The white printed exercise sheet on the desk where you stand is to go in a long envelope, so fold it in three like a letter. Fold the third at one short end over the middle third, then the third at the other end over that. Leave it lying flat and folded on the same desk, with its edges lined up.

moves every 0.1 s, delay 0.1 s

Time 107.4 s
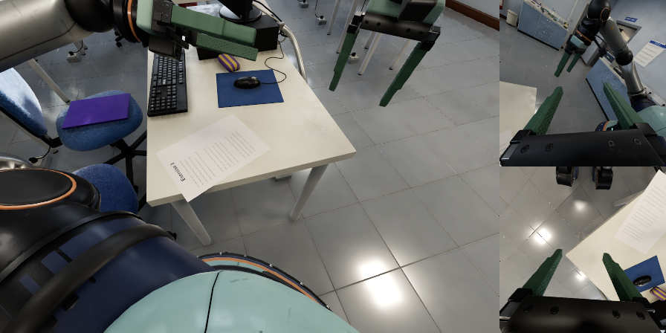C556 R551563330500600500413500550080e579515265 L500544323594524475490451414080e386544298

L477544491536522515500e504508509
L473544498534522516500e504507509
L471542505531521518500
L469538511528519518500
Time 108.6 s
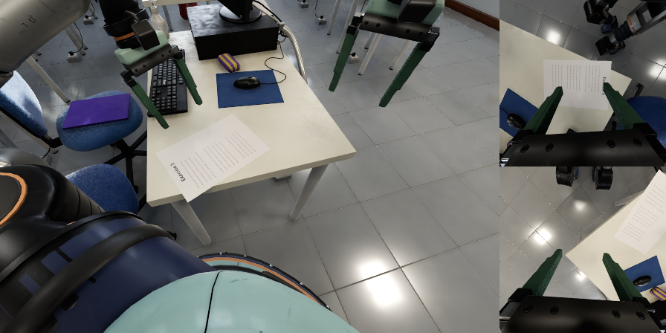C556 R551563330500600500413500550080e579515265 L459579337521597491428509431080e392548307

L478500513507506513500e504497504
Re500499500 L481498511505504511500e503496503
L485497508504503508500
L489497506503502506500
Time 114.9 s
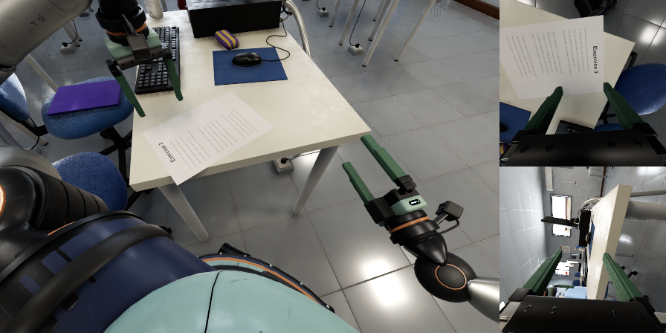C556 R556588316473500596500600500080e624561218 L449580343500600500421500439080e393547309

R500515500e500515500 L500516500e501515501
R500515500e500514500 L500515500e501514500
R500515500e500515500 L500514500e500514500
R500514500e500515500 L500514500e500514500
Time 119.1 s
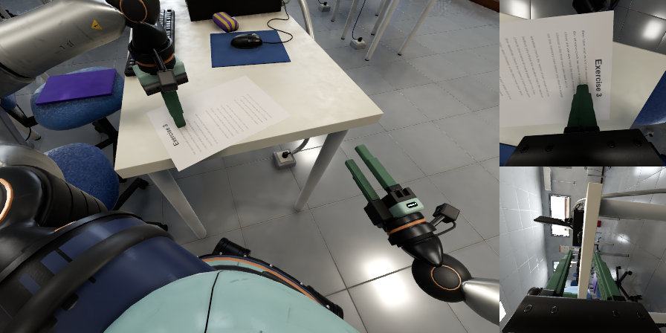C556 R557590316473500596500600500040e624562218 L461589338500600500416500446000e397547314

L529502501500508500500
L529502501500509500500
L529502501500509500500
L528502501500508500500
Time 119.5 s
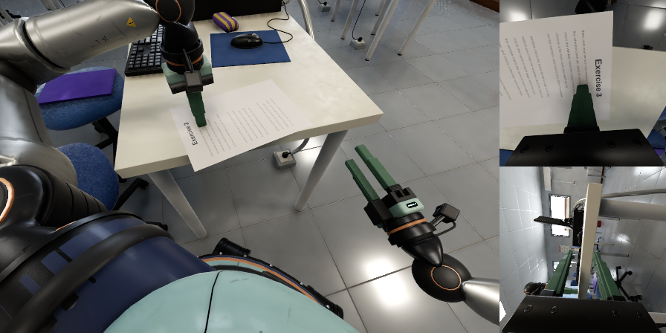C556 R557590316473500596500600500040e624562218 L474589338499600500409500458000e407547323

L528502501500508500500
L529502501500508500500
L528502501500508500500
L524502501500507499500
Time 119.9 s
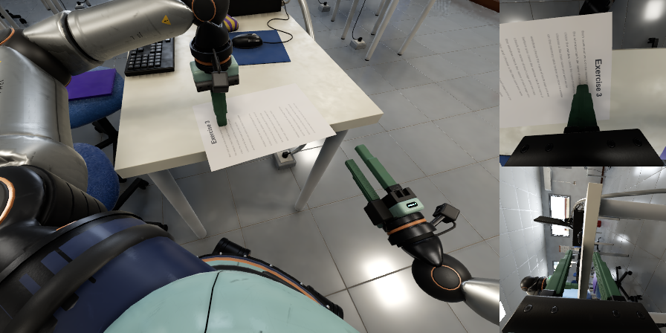C556 R557590316473500596500600500040e624562218 L486589339499600500405499469000e418547329

L518502501500505499500
hold
L502502500500501500500
hold
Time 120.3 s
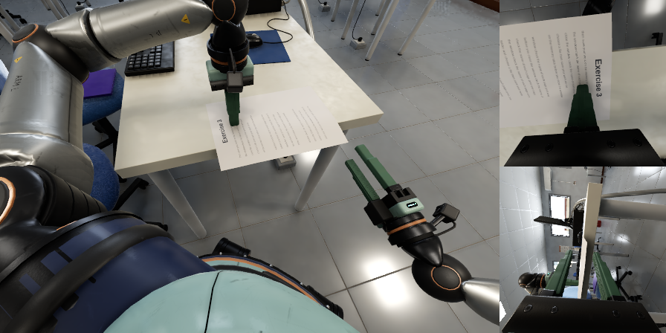C556 R557590316473500596500600500040e624562218 L490589339500600500404500473000e422547331

hold
R493499512
R486497524
R486497530e491499535
R490499530500500500476e491496532
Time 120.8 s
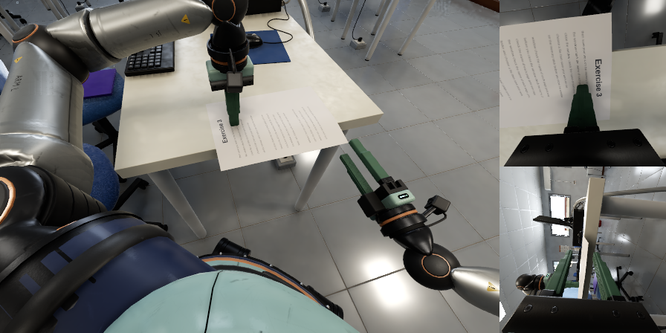C556 R553590323473500596500600500040e621563228 L490589339500600500404500473000e422547331

R492498525500500498500e491498525
R495495519501500495500e494495517 L501503500
R497491512502500492500
R498488506503500489500 L500502500
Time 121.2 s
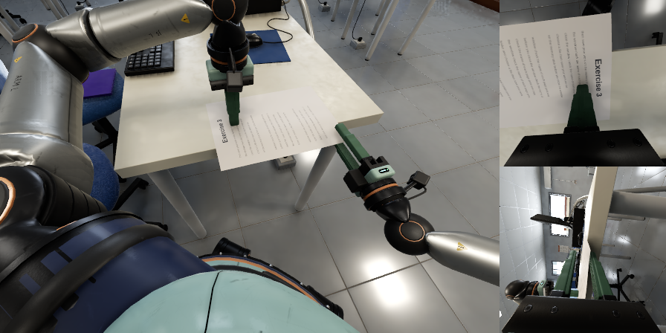C556 R550588333473500596505600502017e618560236 L490589339500600500404500473000e422547331

R498487503503500487500
R498487503503500487500
R497491506503500489500
R497496510503500491500
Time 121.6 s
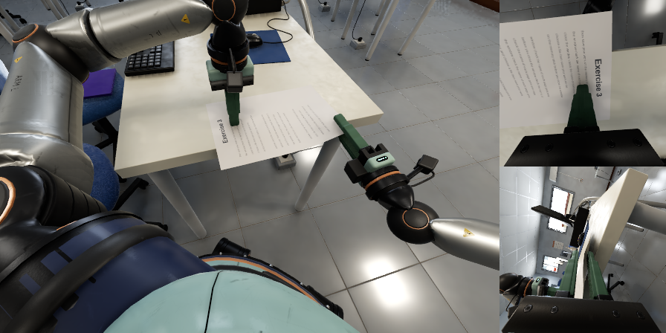C556 R549582335473500596524597507016e618554239 L490589339500600500404500473000e422547331

R495498517
R493500521
R493501522500500500500
R495501518e491496515
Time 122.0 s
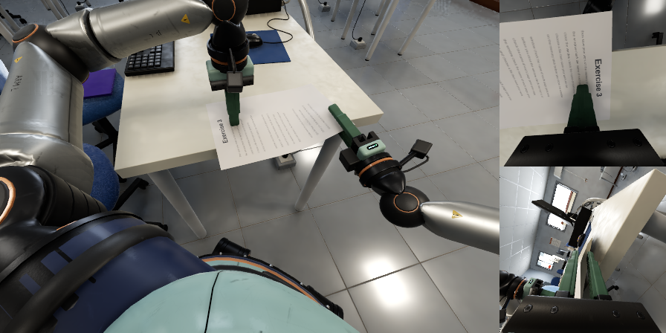C556 R547581343473500596529595509016e614554246 L490589339500600500404500473000e422547331

R497501510e494497509
hold
hold
hold
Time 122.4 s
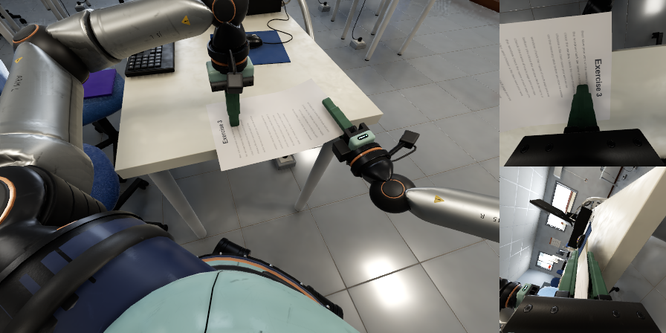C556 R546582347473500596530595509016e612554248 L490590339500600500404500473000e422547331

R500500500500500500484 L500503500
hold
L500502500
hold
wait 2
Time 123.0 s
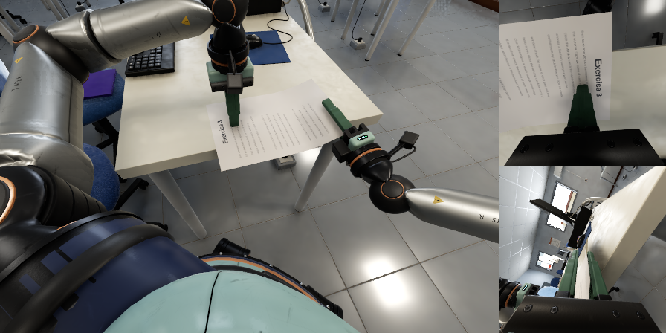C556 R546582347473500596530595509009e612554248 L490590339500600500404500473000e422547331

hold
hold
hold
hold
R499500504 L499503504
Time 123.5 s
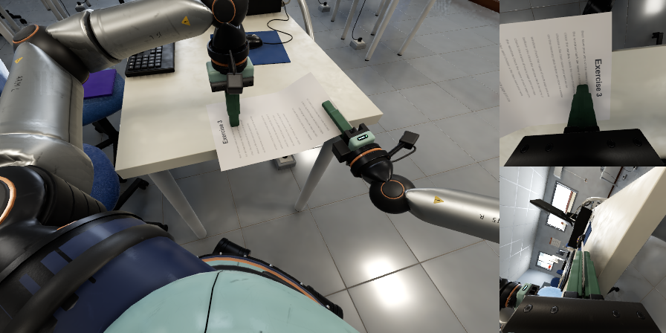C556 R546582347473500596530595509002e612554248 L490590339500600500404500473000e422547331

R498500509 L498503509
R496501515 L496503515
R494501519 L495503520
R494500521 L494503522
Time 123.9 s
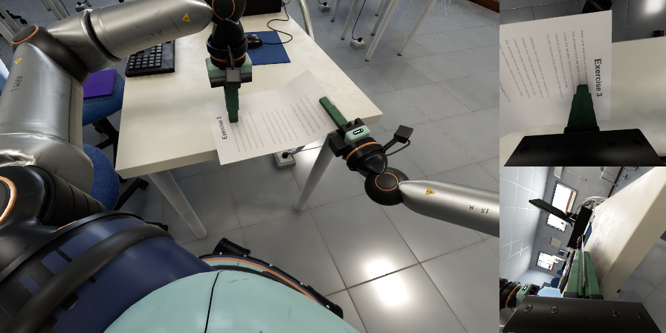C556 R544582353473499596530595509002e610555252 L489590345500600500404500473000e422547331

R494500521 L493503522500500501500
R495501516 L494503518
R497501511500500498500 L496503513
R498498506502500491500 L498503507
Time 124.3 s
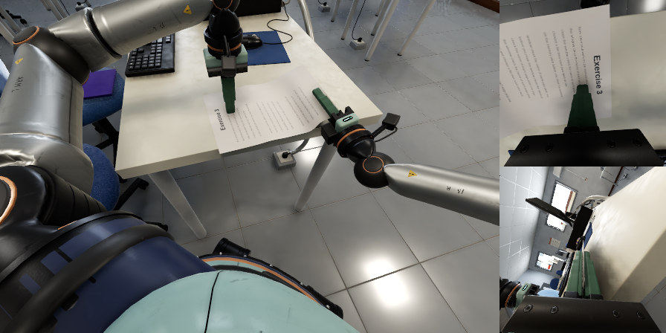C556 R542582360473500596531595509002e606555256 L487590352500600499404500474000e422547331

R497495501505500483500
R496494499506500478500e494477507 Le501501500
R495494499507500476500
R495493499507501474500
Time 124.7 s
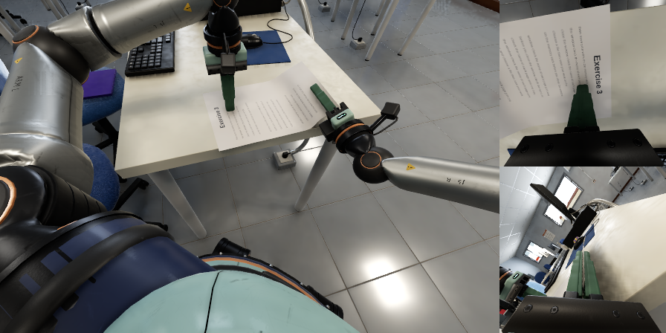C556 R540579360473500596557580517002e603547259 L487589352500600500404500474000e422547331

R494493498507501473500
R492493498508500473500
R492493498508500473500e486475507
R491492498508500472500e486477506
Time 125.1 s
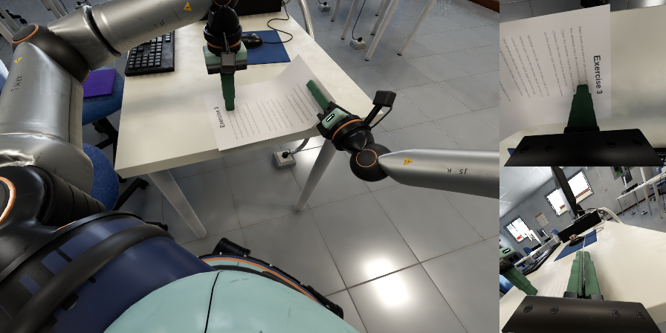C556 R537575359473500596585548524002e598536262 L487589353500600500404500474000e422547331

R489492497508500472500e489483504
R489494497508500472500e490488504
R488495497508500472500e490490504
R486497497508500472500e491492504
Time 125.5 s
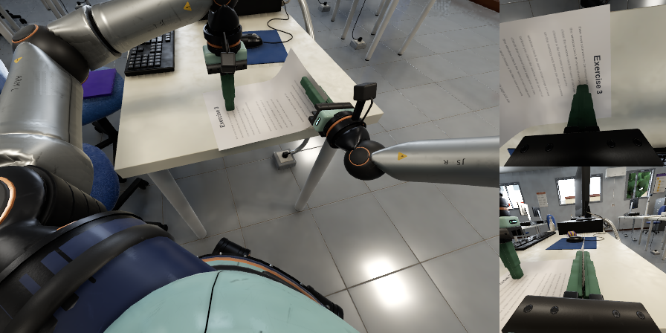C556 R532572358473500596596505527002e593530264 L487589353500600500404500474000e422547331

R485499496508500472500e487492506
R485500496508500473500e487493506
R484500496508500473500e486493506
R484500496507500474500e485492506
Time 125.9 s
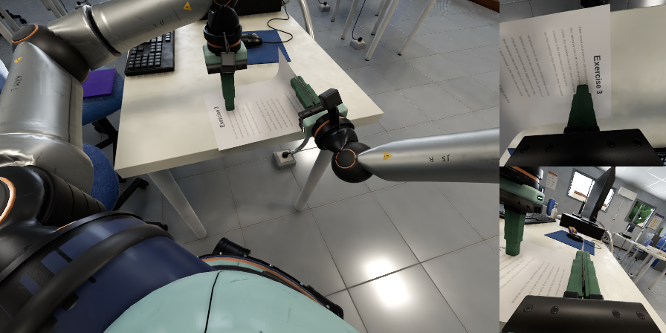C556 R525572356473500596589462525002e587527267 L487589353500600500404500474000e422547331

R484500496507500475500e486495506
R484500495506500477500e483494506
R484501495506500479500
R485504496506500480500
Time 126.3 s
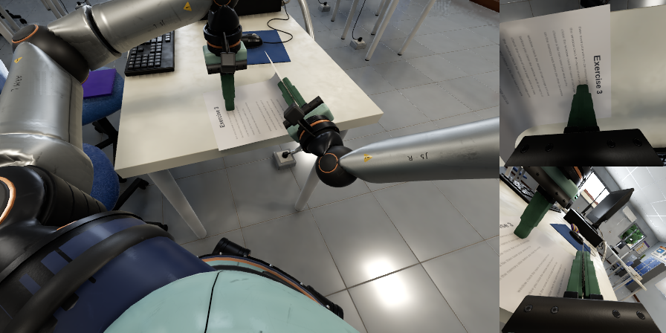C556 R518572354473500596570432520002e580524270 L487589353500600500404500474000e422547331

R485507497505500481500e488502506
R485509497504500483500e493511507
R486510496504500485500e493512507
R487510496504500486500e494512506
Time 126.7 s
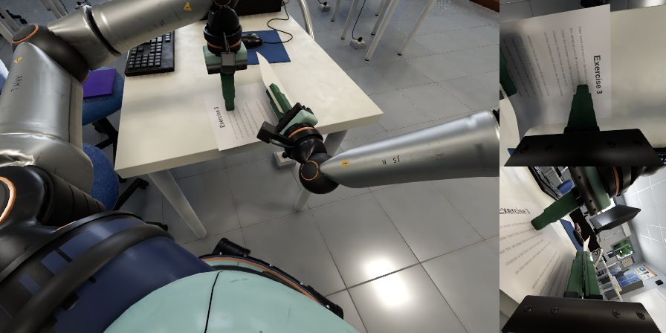C556 R512575352473500596550414514002e575526272 L487589353500600500404500474000e422547331

R489510497504500487500e495514506
R490511497504499488500e497514505
R491511497503499489500e499514504
R492510498503500490500e497513504
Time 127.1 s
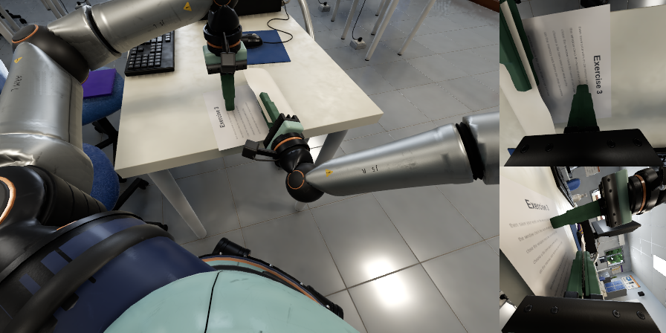C556 R507580350473500596533406509002e573532275 L487589353500600500404500474000e422547331

R492510499503500491500e495511504
R493511499502500492500e494510504
R495510498501500493500e496509503
R498506499
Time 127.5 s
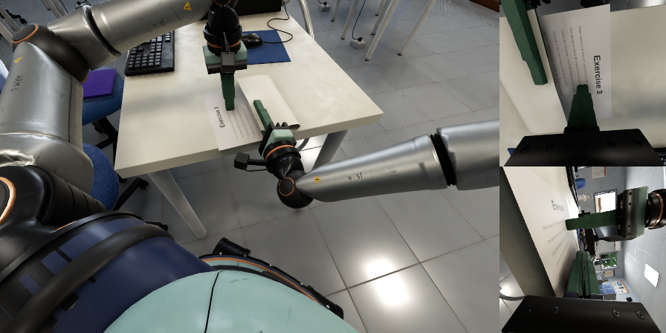C556 R504584350473500596521402506002e571537276 L487589353500600500404500474000e422547331

R499503500500500499500
hold
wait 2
R500501500
R500502500
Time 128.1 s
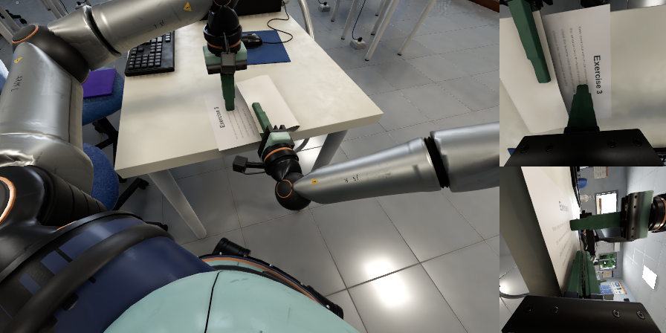C556 R504585350473500596520402506002e571538276 L487589353500600500404500474000e422547331

R500503500
R500503501
R500504500
hold
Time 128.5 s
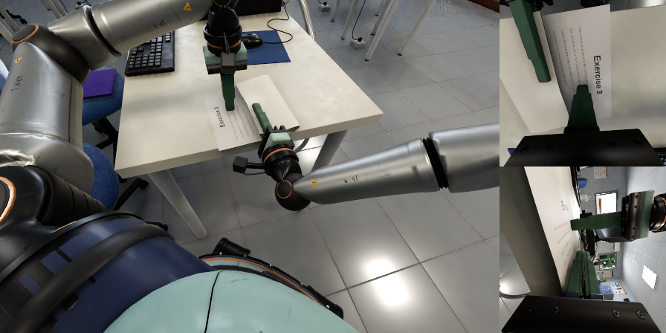C556 R504585350473500596520402506002e571538277 L487589353500600500404500474000e422547331

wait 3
L500489501
L501475502
R500503500 L509471509e514482504
L518477518e522475505
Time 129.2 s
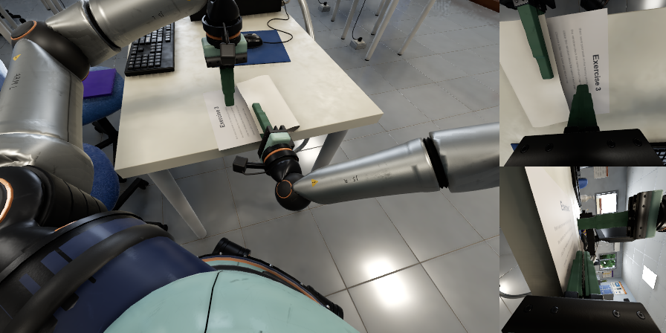C556 R504585350473500596520402506002e571538277 L487582353500600500404500474000e425543332

L526487525e529478506
L530495529
L532500531501499500500
L532501531
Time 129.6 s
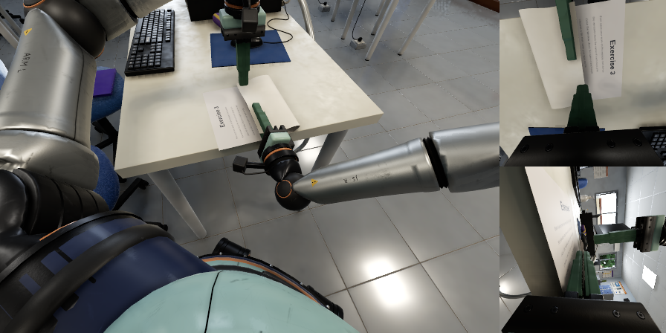C556 R504585350473500596520402506002e571538276 L499577365500600499404500473000e441536335

L532501531501500500500
L531502530
L524510524
L516516516
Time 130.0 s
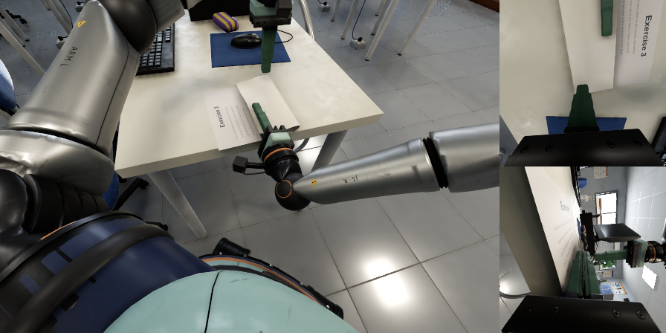C556 R504585350473500596520402506002e571538276 L512578377500600499404500473000e460535335

L508513509501500500500
hold
R500502500
hold
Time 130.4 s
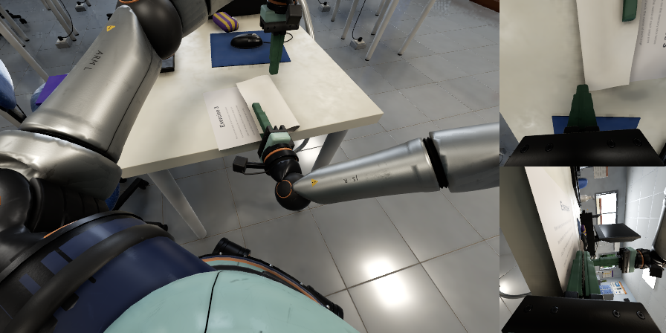C556 R504585350473500596520402506002e571538276 L515582380500600500404500473000e463537335

R500503500 L500501500
L500505497
L499511495
L501514497
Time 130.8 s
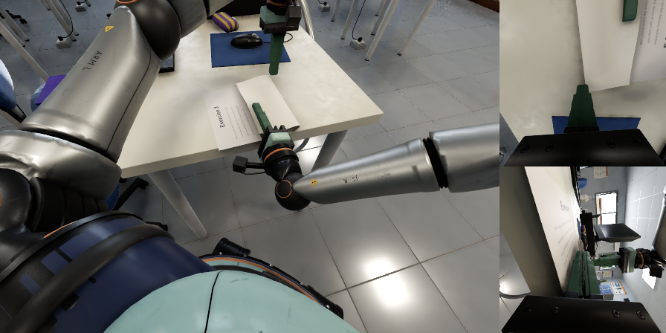C556 R504585350473500596520402506002e571538276 L515584380500600500404500473000e461538335

L503515499
L503514500
L502511501
L500507501
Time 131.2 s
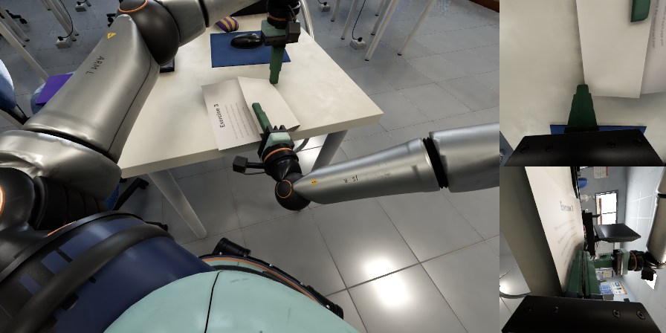C556 R504585350473500596520402506002e571538276 L516589379500600500404500473000e462540336

hold
hold
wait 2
R500500500
R500499500e506504499
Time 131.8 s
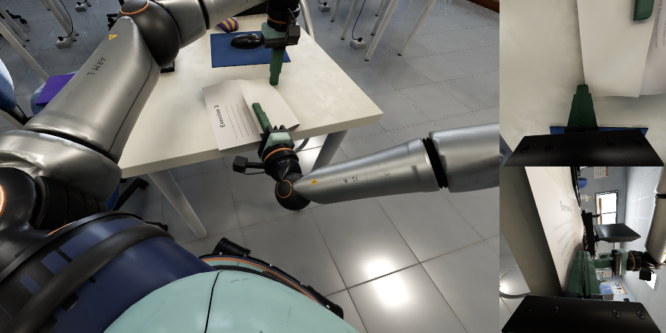C556 R504585350473500596520402506002e571538277 L516589379500600500404500473000e462540336

hold
hold
hold
hold
L500493499
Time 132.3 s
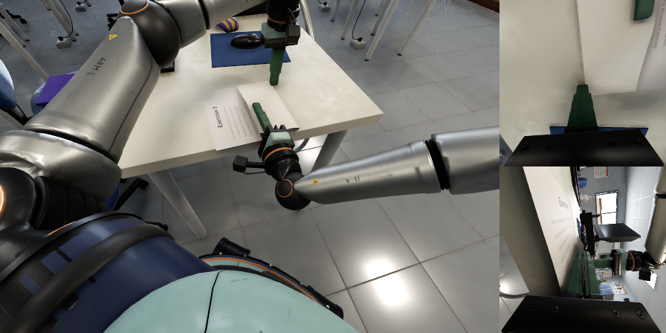C556 R504585350473500596520402506002e572539276 L516590379500600500404500473000e462540336

L500483496
L499487487
L498501481
L499515486
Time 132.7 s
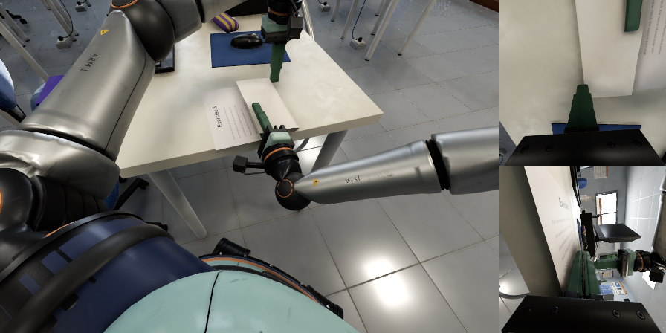C556 R504585350473500596520402506002e572539276 L516586374500600500404500473000e458539336

L500521495
L500516499
L499510500500500500500
hold
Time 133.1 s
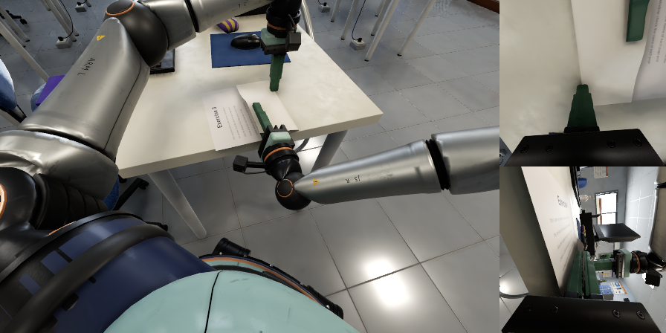C556 R504585350473500596520402506002e572539277 L516590373501600501404501473000e456541336

L499508500
L500496498
L501484495
L504485487
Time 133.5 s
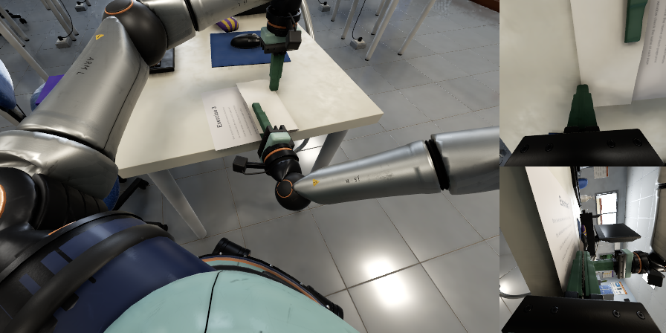C556 R504585350473500596520402506002e572539276 L516586372500600500404500473000e456539336

L506500481
L503515486
L501521495
L500515500
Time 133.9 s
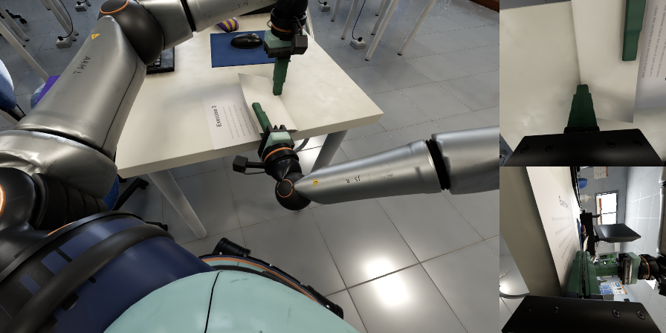C556 R504585350473500596520402506002e573539276 L518589366500600501404500473000e454541336

hold
hold
L500508500
L501496499
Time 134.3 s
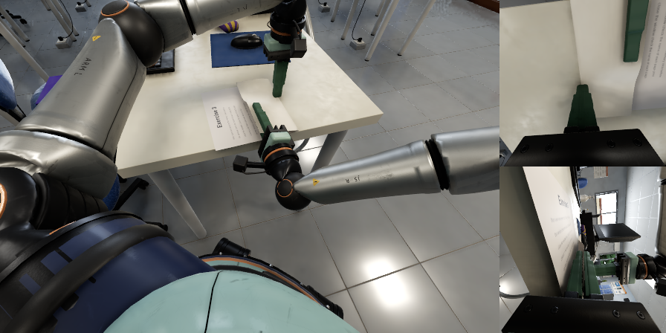C556 R504585350473500596520402506002e573539276 L517589366500600501404500473000e454541337

L502484495
L504485487
L505500482
L503515488
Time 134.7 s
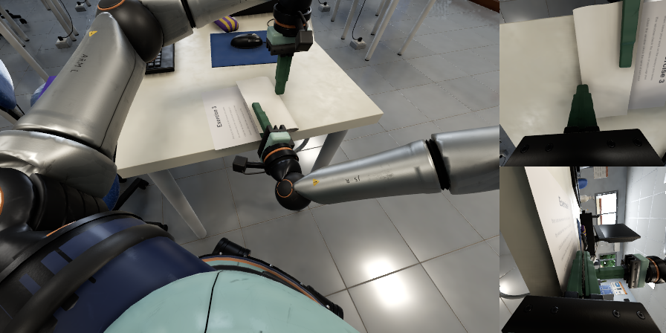C556 R504585350473500596520402506002e572539276 L519586361500600501404500473000e454540336

L501521495
L500516499
hold
hold
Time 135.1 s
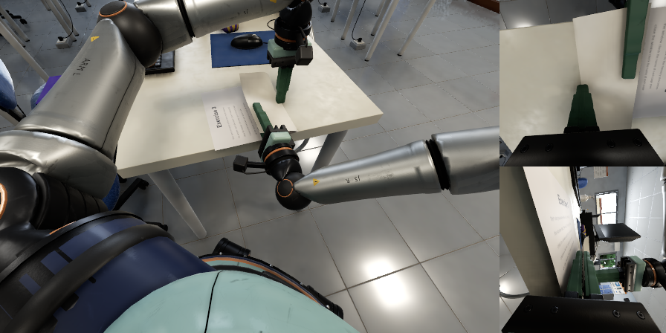C556 R505585350473500596520402506002e573539276 L519589360500600501404500473000e454541337

L500508499
L501496498
L502485495
L504486487
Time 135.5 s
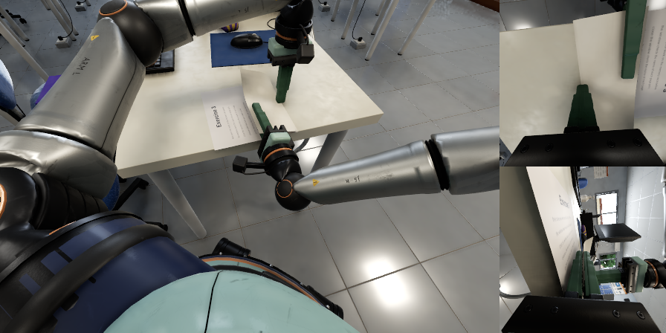C556 R504585349473500596520402506002e572539276 L520586359500600500404500473000e454540336

L505499481
L503514487
L501522496
L500516499
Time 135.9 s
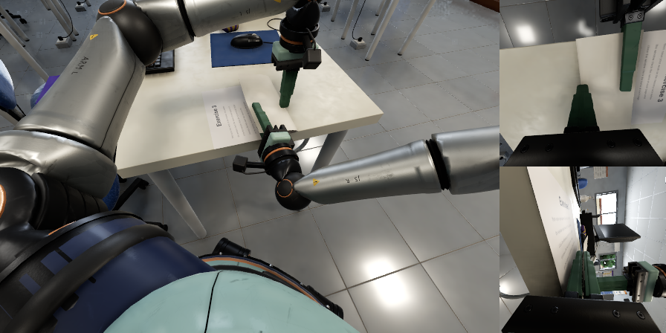C556 R505585350473500596520402506002e573539276 L521589354500600501404500473000e454541336

L501511500
hold
hold
hold
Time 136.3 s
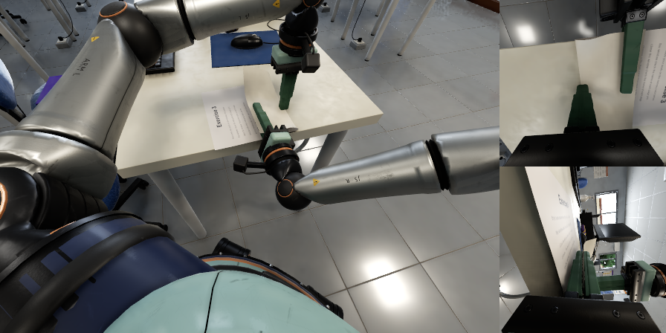C556 R505585350473500596520402506002e573539276 L521589354500600501404500473000e454542337

hold
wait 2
L501497498
L502485495
L504486487
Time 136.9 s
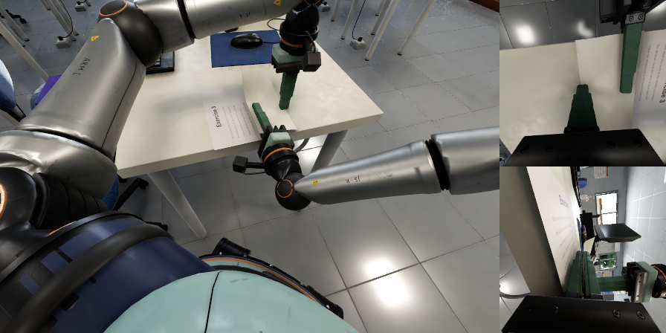C556 R504585350473500596520402506002e572539276 L521586353499600500404499473000e454540336

L505499481500500499500
L504514488
L501521496
L500516499
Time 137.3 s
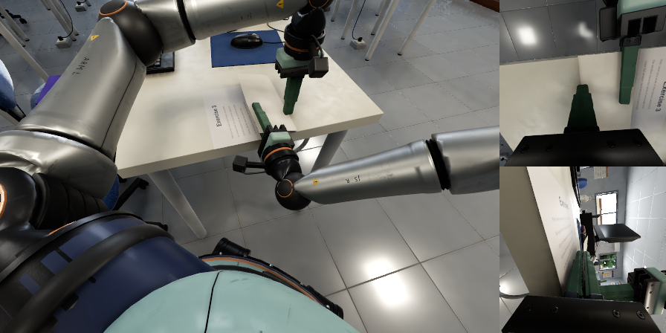C556 R505585350473500596520402506002e573539276 L523589348501600501404501473000e454542336

hold
hold
L500509499
L501497498
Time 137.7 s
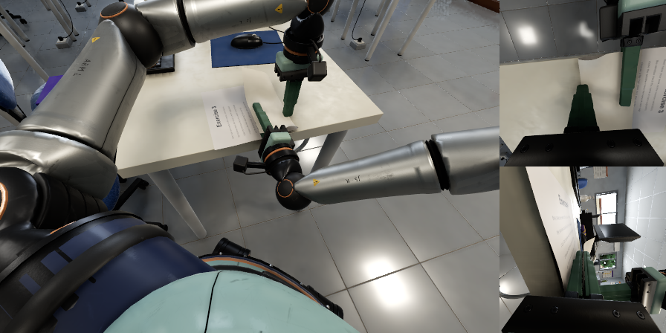C556 R504585350473500596520402506002e573539276 L523589348500600501404501473000e454542337

L501485495
L504486487e501488498
L505499481e501494499
L504514487e501507501
